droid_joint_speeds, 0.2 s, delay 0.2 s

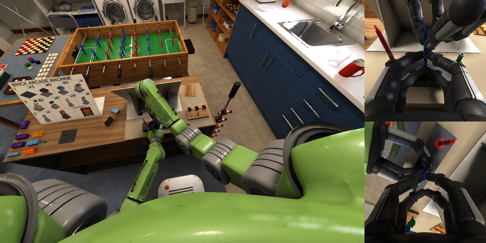R joints -32 32 12 66 125 141 125, 529 88 882, 0 0 -100, 84 54 0, 0, tips 18 -8 146, 18 8 146, -18 5 145, -18 -6 145. L joints -27 -29 18 95 109 36 -31, 514 104 830, 94 2 -34, 2 -100 0, 0, tips 19 8 145, 18 -8 145, -18 -5 146, -18 6 145. Torso joints 719. Base. Camera 97 -10 1549, 49 -8 -87, -16 -99 0

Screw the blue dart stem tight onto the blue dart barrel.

[0.00, 0.04, 0.07, -0.16, 0.09, -0.11, -1.01, 0.97, -0.001, -0.011, -0.002, 0.000, 0.010, -0.002, 0.000, 0.010, -0.001, 0.000, -0.010, -0.002, 0.00, 0.00, 0.00, 0.00, 0.00, 0.00, 0.00, 1.00, 0.000, 0.000, 0.000, 0.000, 0.000, 0.000, 0.000, 0.000, 0.000, 0.000, 0.000, 0.000, 0.000, 0.000, 0.000, 0.00]
